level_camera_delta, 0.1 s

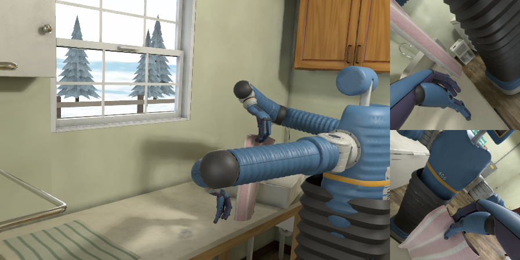R 305 292 1645, 0 100 0, 73 0 -68, 2, tips 15 33 144, 24 50 143, 7 50 144, -11 42 138. L 143 637 1560, 1 100 0, -68 0 -74, 45, tips 15 -11 144, 23 -72 142, 6 -71 142, -11 -73 137. Camera 703, 1 16 99, 100 -5 0

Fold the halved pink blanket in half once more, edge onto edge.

R517502486500500500498t500511499i498494497m500494497r500500500 L500500500500500500501t500500500i500500500m500500500r500500500
